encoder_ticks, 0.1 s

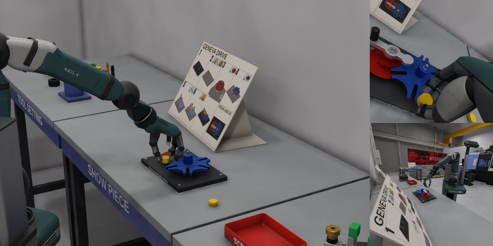R joints 51 -6 127 21 11, 355 -330 82, 10 6 -99, 50 -87 -1, 16, tips 15 30 124, 25 61 126, 6 61 125. Torso joints 477. Base. Camera -1175 -790 762, 91 24 -34, 25 -97 -1
2628,1984,3497,2288,2176,16,15,30,124,25,61,126,6,61,125,477,0,0,2048

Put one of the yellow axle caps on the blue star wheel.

2614,2054,3392,2323,2180,1,17,46,119,23,53,123,5,54,122,477,0,0,2048
